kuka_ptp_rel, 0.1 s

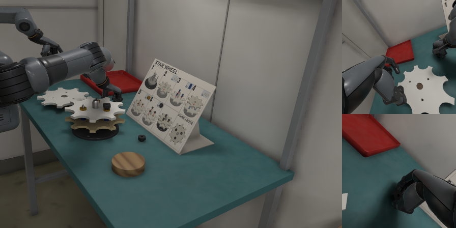R joints 100 11 -108 51 -97 50 -109, 652 122 882, 0 0 -100, 100 0 0, 26, tips 16 25 123, 25 68 124, 6 67 124, -14 43 56. L joints 109 123 -105 124 -94 56 -137, 467 336 1065, 4 -13 -99, -97 -25 -1, 21, tips 17 -21 107, 26 -72 109, 6 -44 75, -13 -40 67. Torso joints 635. Base. Camera -220 -1127 1539, 66 63 -41, 72 -69 9

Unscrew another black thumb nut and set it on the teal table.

R: PTP_REL {A1 0.15, A2 0.15, A3 -0.02, A4 0.32, A5 -0.03, A6 0.05, A7 0.18}
R: GRIP(27.5)
R: SET_index({index_x 0.0, index_y 0.9, index_z 0.0})
L: PTP_REL {A1 0.01, A2 0.06, A3 0.03, A4 0.06, A5 0.00, A6 0.03, A7 0.00}
L: GRIP(20.6)
